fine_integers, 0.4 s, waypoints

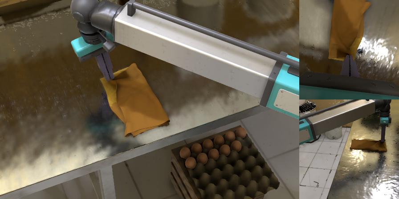R 149 853 849, 12 -10 -99, -74 65 -16, 2. Camera -727 350 1912, 60 25 -76, 38 -93 -1
14876,85299,84918,-12660,27956,-2180,203

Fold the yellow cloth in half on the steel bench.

14852,85848,84123,-12879,27736,-2480,1985
